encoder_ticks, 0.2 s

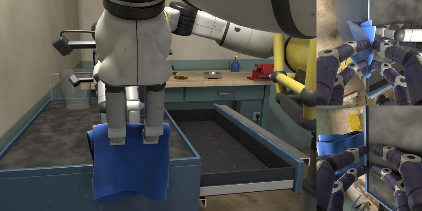R joints 104 -3 -101 75 136 -52 134, 585 353 994, -24 60 -76, 26 -72 -64, 7, tips 29 -16 234, 29 17 235, -29 17 235, -29 -17 234. L joints 123 81 -102 120 -60 80 -31, 539 432 1070, 15 -46 -88, 27 -83 48, 3, tips 29 17 234, 29 -12 231, -29 -14 233, -29 15 233. Torso joints 565. Camera 404 945 1242, 16 -96 -24, -99 -16 0
3236,2014,897,2901,3596,1455,3567,7,29,-16,234,29,17,235,-29,17,235,-29,-17,234,3444,2971,882,3415,1360,2956,1696,3,29,17,234,29,-12,231,-29,-14,233,-29,15,233,565

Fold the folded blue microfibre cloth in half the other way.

3236,2014,896,2901,3596,1456,3567,8,29,-16,234,29,17,235,-29,17,234,-29,-17,234,3444,2971,882,3415,1361,2956,1697,0,30,-10,220,29,22,213,-29,23,213,-29,-24,212,565
